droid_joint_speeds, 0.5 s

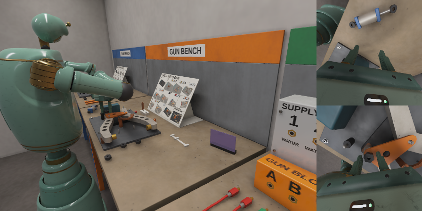R joints 75 2 -86 109 114 -124 -87, 310 58 938, 0 0 -100, 82 -57 0, 40. L joints 69 93 -70 139 114 -91 10, 309 346 984, 6 -11 -99, 89 46 0, 59. Torso joints 342. Base. Camera 117 -1027 1287, 44 85 -30, 88 -48 -6

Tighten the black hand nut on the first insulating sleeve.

[-0.25, -0.03, 0.22, 0.00, 0.09, -0.44, -1.65, 0.64, 0.00, 0.00, 0.00, 0.00, 0.01, 0.00, 0.00, 0.46, -0.001, 0.000, 0.000, 0.000]
